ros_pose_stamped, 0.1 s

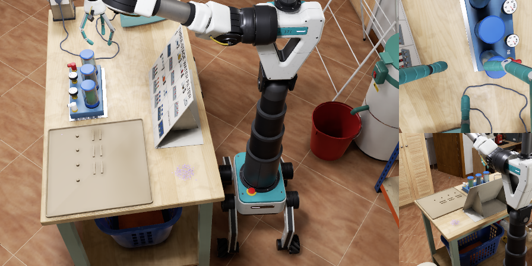R -212 -682 1100, 0 0 -100, -58 -81 0, 65, tips 0 -39 199, 34 20 199, -34 20 199. Base. Camera 1321 -378 2414, -62 4 -78, 5 100 1
pose: {position: {x: -0.2117, y: -0.6825, z: 1.0997}, orientation: {x: 0.952, y: -0.306, z: -0.001, w: 0.001}}
gripper: {position: 0.0653}
thumb: {thumb_x: 0.0000, thumb_y: -0.0391, thumb_z: 0.1992}
index: {index_x: 0.0337, index_y: 0.0196, index_z: 0.1993}
middle: {middle_x: -0.0338, middle_y: 0.0196, middle_z: 0.1992}
base: {forward: 0.0000, left: 0.0000, turn_left: 0.000}

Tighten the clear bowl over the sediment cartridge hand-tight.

finished: true
